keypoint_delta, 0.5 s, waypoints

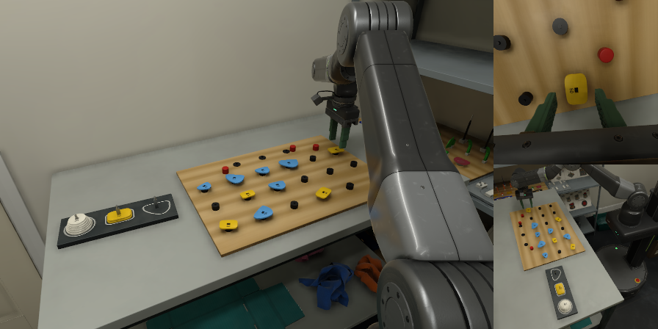R 281 460 896, 0 100 0, -30 0 95, 50. Base. Camera 519, -1 52 85, 100 2 0

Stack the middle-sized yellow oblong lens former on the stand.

R499525500501499501500499501
